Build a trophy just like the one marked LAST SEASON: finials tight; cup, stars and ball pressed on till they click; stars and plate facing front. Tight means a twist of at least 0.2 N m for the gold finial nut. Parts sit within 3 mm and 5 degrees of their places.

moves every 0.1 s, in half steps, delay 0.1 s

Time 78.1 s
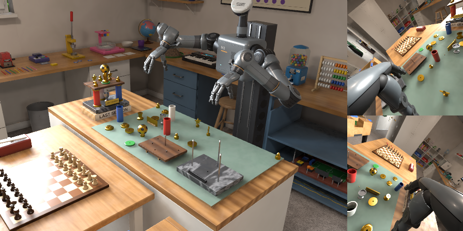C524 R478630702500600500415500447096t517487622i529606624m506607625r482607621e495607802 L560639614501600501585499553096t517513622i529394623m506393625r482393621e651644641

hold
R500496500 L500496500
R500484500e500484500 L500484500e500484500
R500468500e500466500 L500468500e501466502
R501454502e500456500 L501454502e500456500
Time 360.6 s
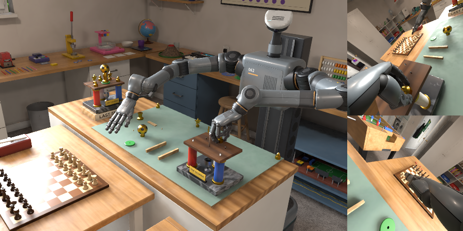C524 R448670593500600500447500415029t559603574i533643596m506653601r478644597e510622689 L550657546497600500597503525021t516475624i525438626m506437625r487460566e664605534

Lt501487497i499507497m500504497
Lt503471491i499514495m500510495r500500497
Lt505463486i499518493m500514492
Lt504471490i499516494m500512494r500500497
L500500500500512500500t504473490r500500497
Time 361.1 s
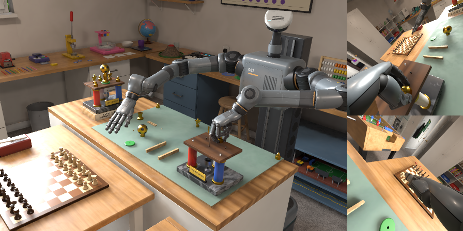C524 R448670593500600500447500415029t559603574i533643596m506653601r478644597e510622689 L550658546497600500597502525017t516472623i525439625m506439624r487460564e664605534

L502500499500544500500r500500497e507480503
L502502499499568498500m500511495r500500497
L501500502500554500500t502471489i498519493m500512494r500500497
L501500502501524502500t500468486i498522491m500513493
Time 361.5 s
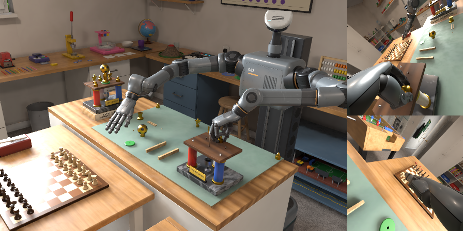C524 R448670593500600500447500415029t559603574i533643596m506653601r478644597e510622689 L550658546498600501600502491016t521472623i525437625m506440624r487460560e664602534

Lt499465484i498524490m500515492r500499498
L501500502500502500500t499464484
Lt498465484r500499499
Lr500499499
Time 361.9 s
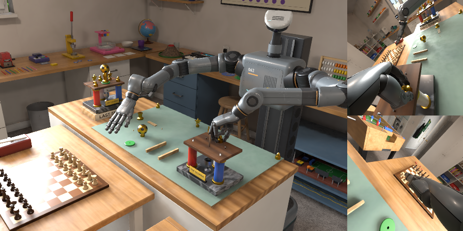C524 R448670593500600500447500415029t559603574i533643596m506653601r478644597e510622689 L550658546497600501599503486016t521471623i525438625m506440624r487459558e664602534

hold
hold
L501500502499528498500
L501500502499552498500t497465484
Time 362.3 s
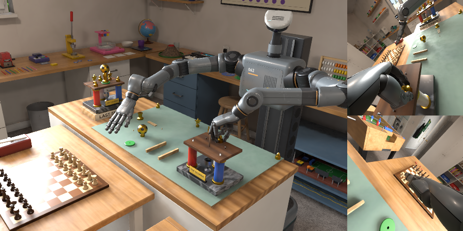C524 R448670593500600500447500415029t559603574i533643596m506653601r478644597e510622689 L550658546497600501599503486016t520471623i525438625m506440624r487458557e664602534

L501500502500538500500
hold
L501500502500504500500
hold
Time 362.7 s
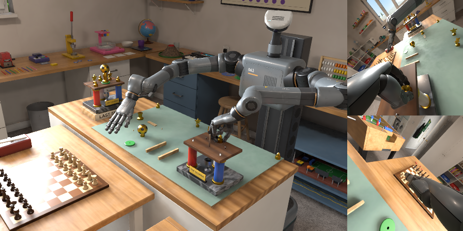C524 R448671593500600500447500415029t559603574i533643596m506653601r478644597e510622689 L550658546497600502593503463016t521471623i525438625m506440624r487458557e662603534

Lt494465484
Lt495473489i499518493m500512494
L501502502t498490497i500506498m500504498
L501504502t500501500i500499500m500499500
L501502502t500501500i500499500
L501500502t499502500i500498500m500498500
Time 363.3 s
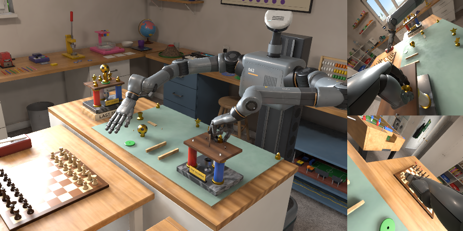C524 R448670593500600500447500415029t559603574i533643596m506653601r478644597e510622689 L550658546497600502593503463018t522472623i525436625m506439624r487458557e662603534

L500498500t499502500i500498500m500498500
Lt499505500i501493500m500494500r500501501
L500496500t497508500i501492499m500490500r500501505
Lt496506500m500492500r500502506
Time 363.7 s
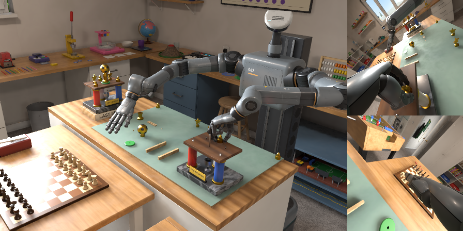C524 R448671593500600500447500415029t559603574i533643596m506653601r478644597e510622689 L550658546498600502592503462024t522475623i525433625m506435624r487458557e662603534

Lt497501500i500498499m500496500r500501506
Lt498499500r500500505
hold
Rt510492504i499495505m500497502r500499501 Lr500500502
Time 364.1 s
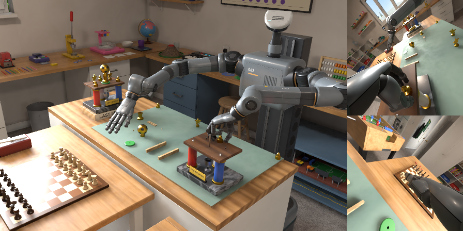C524 R448670593500600500447500415029t559603574i533643596m506653601r478644597e510622689 L550657546498600502592503462035t518479623i526428624m506428624r487460565e662603534

Rt522468520i498484515m500488511r502480515
Rt513438538i497475521m500474518r507429519
Rt479416544i497470520m500462518r508404485
Rt445419530m500470512r506427455
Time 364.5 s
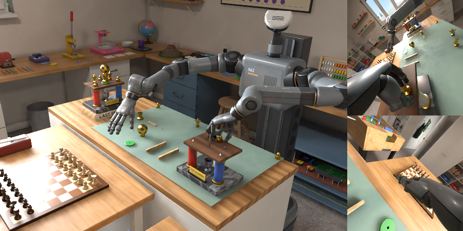C524 R448670593500600500447500415053t578559603i531623614m506633617r483593619e510622689 L550657546498600502592503462035t517479623i526428624m506428624r487460566e662603534

Rt450445511m500481505r502469456
Rt467471498m500493501
Rt485487497r500499494
Rr500500496
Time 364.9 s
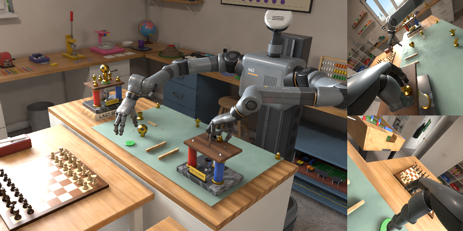C524 R448670593500600500447500415096t525493624i529607623m506608625r487540571e510622689 L550657546498600502592503462035t517479623i526428624m506428624r487460566e662603534

R503500501t496507501i499492502m500497500
R512498499500498500500t498514502i499486502m500491500r500500498 L500490500
R523494499500494500500t499517501i498484501m500488500 L502478499
R545490496500488500500t500512500i499488500m500488500 L507462493500496500500
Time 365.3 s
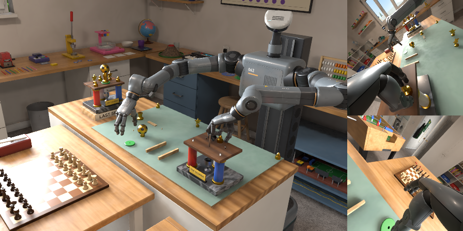C524 R449670593500600500448500415089t517495623i528599625m506603625r487540567e510622690 L550656546498600502592503462035t517479623i526428624m506428624r487460566e662603534

R570486494500482500500t500510500i499489500m500488500 L513452484500490500500
R590482491500476500500t500510500i499488500m500488500 L524452472500482500500
R600480491500474500500t500510500i499489500m500488500 L536460460499474498500
R604478491499474498500t500506500i500495500m500488500 L541472449499470498500e547476512
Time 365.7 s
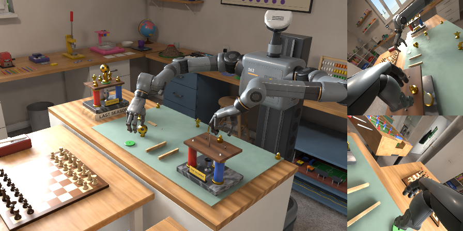C524 R463668592500600500459500409058t517511624i527582625m506587625r487540567e511621696 L553647543498600502595503469035t517479623i526428624m506428624r487460566e666599535

R607480491499472498500i500497500m500495500 L543482445502466499500e546476515
R606478490500472500500t500502500m500496500e501482516 L543488445502466499500
R606480490500472500500t500503500i500497500r500500499 L543490445499466498500
R606478490499472498500t501513498i499492499m500493499r500500497 L545490444499466498500
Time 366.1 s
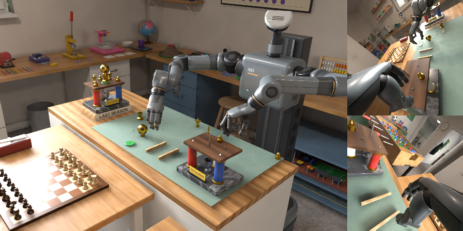C524 R486663590499600499478499402044t517516624i526576625m506577625r487540567e512618702 L562643531498600501600502494035t517479623i526428624m506428624r487460566e676594538

R606478490501474497500t500502500i500498500m500498500r500499500 L545492444499466498500
R606478490501474497500t500498500i500502500m500501500r500500501 L545490444499466498500
R606480490499472498500 L543490445502466499500
R606480490500472500500 L541490446502466499500
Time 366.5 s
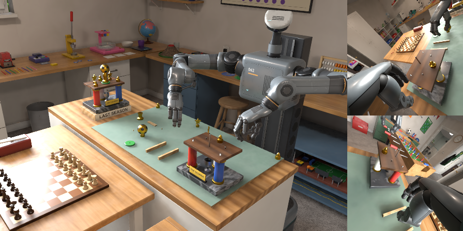C524 R512657587500600498502498400037t517520623i526573625m506574624r487540566e511617702 L574640517499600501597501523035t517479623i526428624m506428624r487460566e686592542

R606482490500472500500i500501500 L541490449499468498500
R604490491499472498500 L534492458499474498500
R604498491501474497500 L523496470499482498500
R603508489501474497500 L512498482499490498500
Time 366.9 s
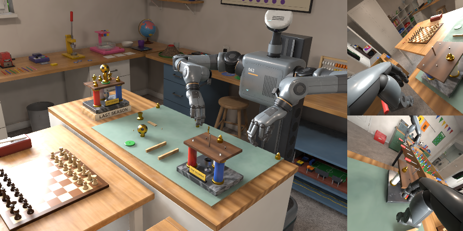C524 R536654585500600498523498403040t517519623i526575625m506575624r487540567e511619696 L582638507500600501590500544035t517479623i526428624m506428624r487460566e690591544

R603520489499474498500e498516458 L504498492500496500500
R602528490500474500500 L502498496500498500500
R603530492500474500500
R603532492499474498500
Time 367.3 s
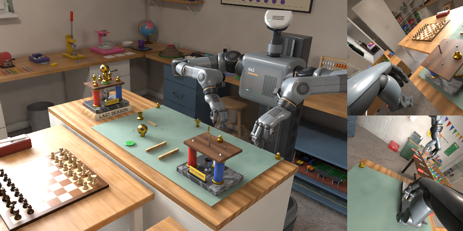C524 R556658583500600498539498408040t517519623i526575625m506575624r487540567e510622689 L583638505500600501588500547035t517479623i526428624m506428624r487460566e690591544

R602534490499474498500
R602534490499472498500
R602532490499474498500
R602532490497474499500
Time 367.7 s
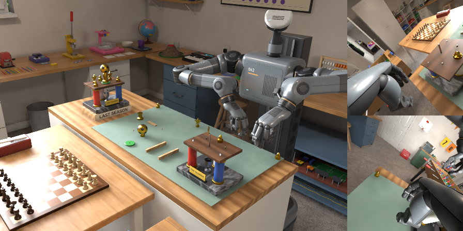C524 R582666581501600498560498420040t517519623i526575625m506575624r487540567e514631672 L583638505500600501588500547035t517479623i526428624m506428624r487460566e690591544

R603532492497474499500
R603532492499474498500
R600532491500474500500
R597532491500476500500
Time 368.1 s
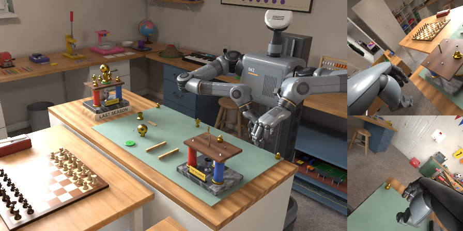C524 R602673579502600498573497431040t517519623i526575625m506575624r487540567e519635660 L583638505500600501588500547035t517479623i526428624m506428624r487460566e690591544

R588532492499478498500
R570528494499482498500
R550522496499488498500
R526512500499492498500
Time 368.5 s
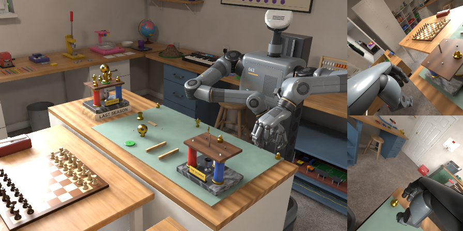C524 R621680577502600498583497445040t517519623i526575625m506575624r487540567e528639646 L583638505500600501588500547035t517479623i526428624m506428624r487460566e690591544

R510506501
hold
hold
hold
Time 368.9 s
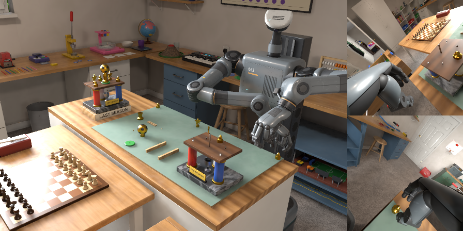C524 R625682577503600498585497448040t517519623i526575625m506575624r487540567e531640644 L583638505500600501588500547035t517479623i526428624m506428624r487460566e690591544

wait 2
R502510499t500505500i500495500m500495500
R505520497
R507534496t500501500i500499500m500499500
R505544497t500506499i500497499m500498499r500500499
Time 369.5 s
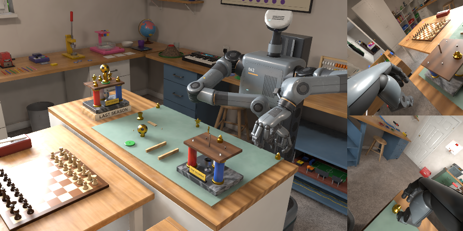C524 R626684577503600498585497447033t517522623i526571625m506572624r487540567e531641644 L583638505500600501588500547035t517479623i526428624m506428624r487460566e690591544

R503542498498502501500t500501500i500499500m500499500r500499500
R502534499t500504500i500497500m500497500r500500499
R500520500t500499501i500500501m500499501r500500501
R499510503t500503500i500496500m500496500
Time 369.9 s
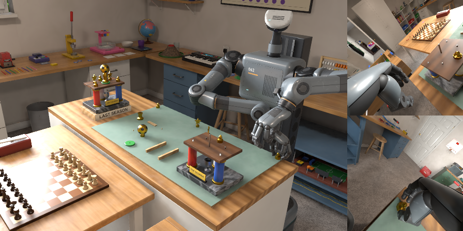C524 R626692576502600497585497447028t517525623i526569624m506570624r487540566e533645645 L583638505500600501588500547035t517479623i526428624m506428624r487460566e690591544

R498504501t500504500i500495500m500495500
Ri499494500m500495500
Rt500504500i500495500m500495500
Rt500499500i500500499m500495500
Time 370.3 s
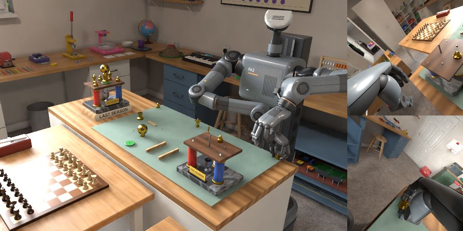C524 R626693576502600497585497447022t517527624i525565625m506565625r487540567e533646645 L583638505500600501588500547035t517479623i526428624m506428624r487460566e690591544

Rm500495500
Rt501507499i500495499m500498499r500500499
Rt501518495i499490498m500495497r500500497
R500500500t502527491i499486496m500491495
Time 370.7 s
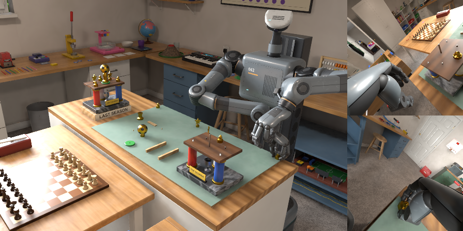C524 R626693576502600497585497447021t517526624i525564624m506562625r487540567e533646645 L583638505500600501588500547035t517479623i526428624m506428624r487460566e690591544

R499492498t503528490i499487496m500490495r500500497
R493478497i499486496r500500497e491484497
R483466497500502500500t504525491m500489495r500500497e484476498
R466458492500504500500i499485495r500500497
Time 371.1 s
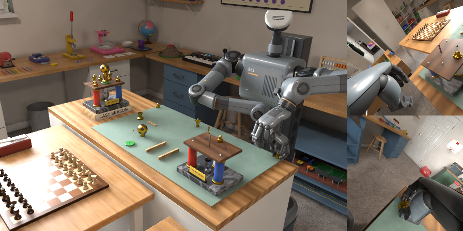C524 R626691576502600497585497447017t516529623i525563625m506561624r487540563e532644645 L583638505500600501588500547035t517479623i526428624m506428624r487460566e690591544

R447450485500508500500r500500497
R432446480500510500500
R420448477500510500500r500501497
R414448475502512499500
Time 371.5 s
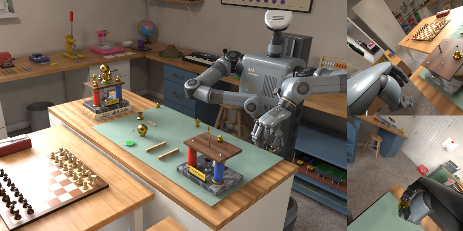C524 R615681573502600497582497442017t516529623i525563625m506561624r487540559e526638648 L583638505500600501588500547035t517479623i526428624m506428624r487460566e690591544

R411446475500512500500
R412446477500512500500r500501499
R414448475500512500500
R413448474501512502500
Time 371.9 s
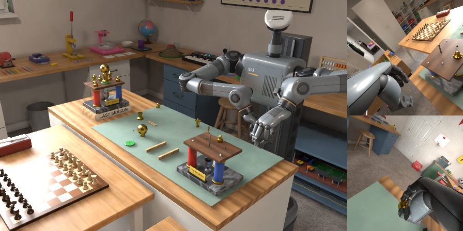C524 R595669567502600497576496435017t516529623i525563625m506561624r487542557e520631655 L583638505500600501588500547035t517479623i526428624m506428624r487460566e690591544

R413448474501512502500
R414446475500512500500
R414446475500512500500
R411448475500512500500
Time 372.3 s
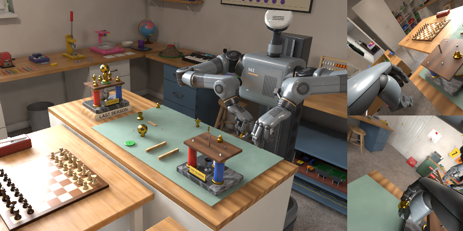C524 R576658562502600497570496428017t516529623i525563625m506561624r487542557e516624659 L583638505500600501588500547035t517479623i526428624m506428624r487460566e690591544

R411452475501512502500
R411460475501514502500e496470501
R409472474500514500500e497478499
R405486472500514500500e501490497
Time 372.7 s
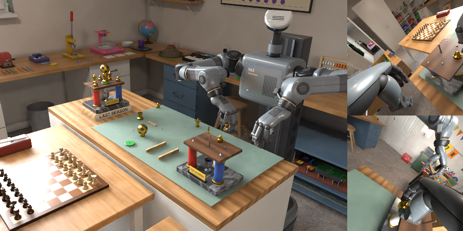C524 R556648556501600497562497422017t516529623i525563625m506561624r487542557e515618660 L583638505500600501588500547035t517479623i526428624m506428624r487460566e690591544

R405504472500514500500e502492492
R407516473499512503500e503496491
R412522477499512503500 L500500500
R432520480498510501500
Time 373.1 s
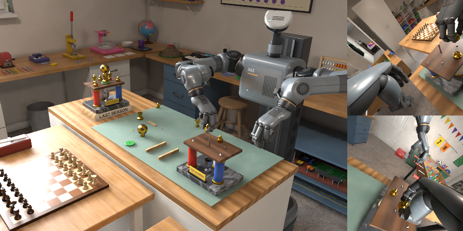C524 R535647550501600497554497416017t516529623i525563625m506561624r487542557e515616658 L583638505500600501588500547035t517479623i526428624m506428624r487460566e690591544

R452518486498508501500
R474512493t504524492i499484494m500490496r500501500
R491506497
R497502499
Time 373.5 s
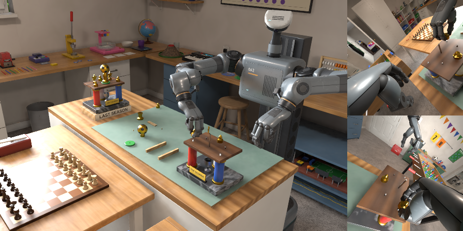C524 R524651547501600497549497413017t517529623i525563625m506561624r486542557e516618656 L583638505500600501588500547035t517479623i526428624m506428624r487460566e690591544

hold
hold
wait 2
R500504500501500497500
R500510500503500493500
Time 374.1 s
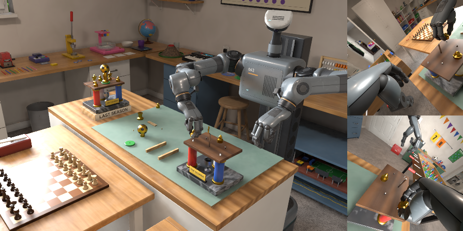C524 R523652546500600497549497413017t517529623i525563625m506561624r486543557e516618656 L583638505500600501588500547035t517479623i526428624m506428624r487460566e690591544

R500514500
R500514500502500496500
R500512500
R500510500
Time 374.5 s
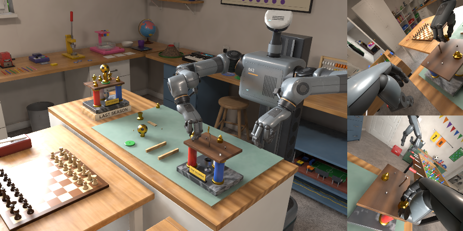C524 R523654546504600499549497413017t517529623i525563625m506561624r486543557e517619655 L583638505500600501588500547035t517479623i526428624m506428624r487460566e690591544

R500508500
hold
hold
R499500503
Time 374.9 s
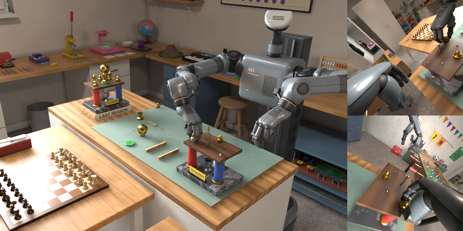C524 R523656546504600499549497413017t517529623i525563625m506561624r486543557e517620655 L583638505500600501588500547035t517479623i526428624m506428624r487460566e690591544

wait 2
R499500503500540500500t503523493i499485495m500492497
R499502503500580500500t502520494i499486495m500493497
R501502504500592500500i499487495e487510538
R501502502500594500500t503519494m500494497
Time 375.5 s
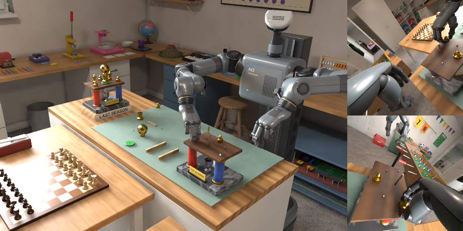C524 R523656546504600497513497401017t516529623i525563625m506562624r486543557e515620660 L583638505500600501588500547035t517479623i526428624m506428624r487460566e690591544

R503502501500598500500t503518495m500493497
R503500501498600501500t503518495i499487496
R503500501498602501500t503517495
R503500501500604500500
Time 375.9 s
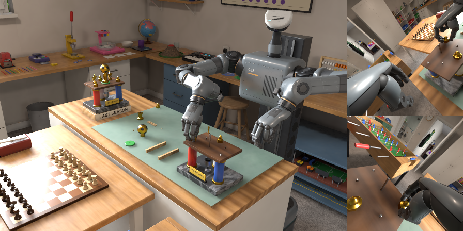C524 R524656546501600495443497418017t516529623i525563625m506562624r486543557e515622660 L583638505500600501588500547035t517479623i526428624m506428624r487460566e690591544

R502500499501604502500e543498421
R502500499501604502500t502516495i499488496m500494498
R502500499501578502500t501508498i500494498m500497499
R502500499501534502500t500501500i500501500m500501500
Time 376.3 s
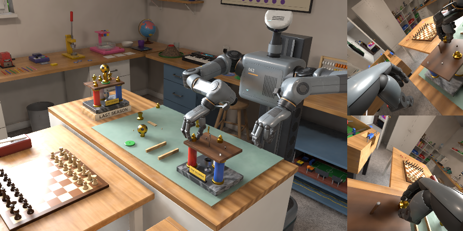C524 R524656546497600496401497485018t516528623i525563625m506562624r486543557e526623641 L583638505500600501588500547035t517479623i526428624m506428624r487460566e690591544

Rt501499500m500501500
Rt501499500i500502500m500501500
Rt501498500i500502500m500502500
Rt500497500i500503500m500503500
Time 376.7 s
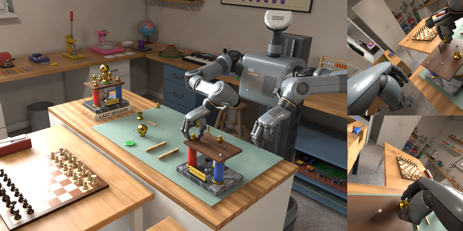C524 R524656546497600496401496488022t516526624i525566625m506564624r486543557e527623640 L583638505500600501588500547035t517479623i526428624m506428624r487460566e690591544

Rt500496500i500505500m500507500r500498504
Rt500498500i500503500m500505500r500497506
Rr500498507
Rr500499506
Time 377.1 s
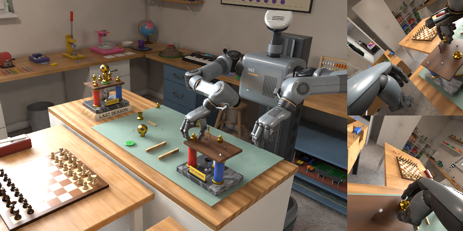C524 R524656546497600496401496487030t516523624i526570625m506570624r487540561e527623640 L583638505500600501588500547035t517479623i526428624m506428624r487460566e690591544

hold
hold
Re497490502
Re489458502
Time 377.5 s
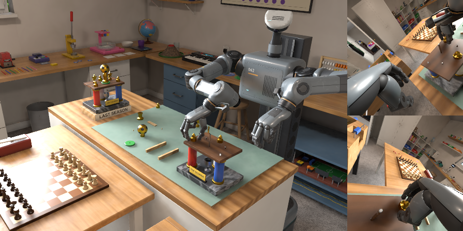C524 R524656546497600496401496487030t516523624i526570625m506570625r487540566e527623640 L583638505500600501588500547035t517479623i526428624m506428624r487460566e690591544

Rr500500501e486432504
R501498502e488418503
Re498414501
Re506418498
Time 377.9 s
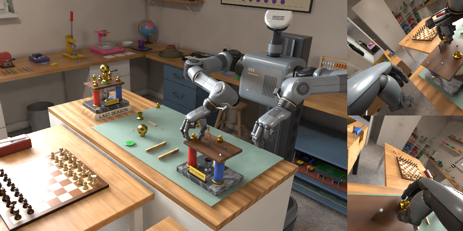C524 R524656546496600496401496487030t516523624i526570625m506570625r487540567e525610641 L583638505500600501588500547035t517479623i526428624m506428624r487460566e690591544

R500498500e516418494
R502498499499500498500e523418495
Re529422493
Re537426490
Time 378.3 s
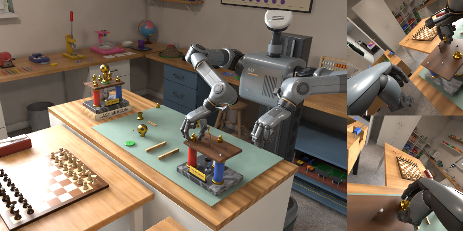C524 R524656546497600496401496488030t516523624i526570625m506570625r487540567e528592640 L583638505500600501588500547035t517479623i526428624m506428624r487460566e690591544

R503498501e546428489
Re539448491
R500498500
hold
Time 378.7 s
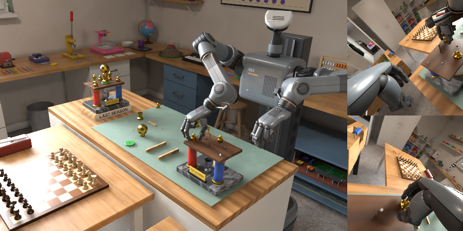C524 R524656546497600496401496488030t516523624i526570625m506570625r487540567e537578638 L583638505500600501588500547035t517479623i526428624m506428624r487460566e690591544

hold
R498500501500458500500
R497498499502414499500e451484564
R497500502503398501500
